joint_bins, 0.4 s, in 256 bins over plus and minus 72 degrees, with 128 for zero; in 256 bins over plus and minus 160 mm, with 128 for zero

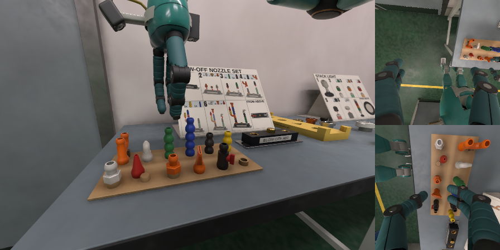R joints 114 52 -67 117 102 -95 87, 397 -56 137, 0 0 -100, 100 8 0, 37, tips 0 -28 145, 12 27 146, -12 27 146. L joints 143 77 -83 92 -60 110 -40, 464 245 338, 0 0 -100, 0 -100 0, 126, tips 0 75 145, 12 -74 147, -12 -74 147. Torso joints 404. Base. Head -16 15. Camera 188 -25 160, 93 -26 -26, -27 -96 0

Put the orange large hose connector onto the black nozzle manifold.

124 127 128 129 124 129 72 76 128 128 128 128 128 128 128 128 128 128 128 128 128 128 128 128 255 128 128 128 128 128 128 128 128 128 128 128 128 128 128 128
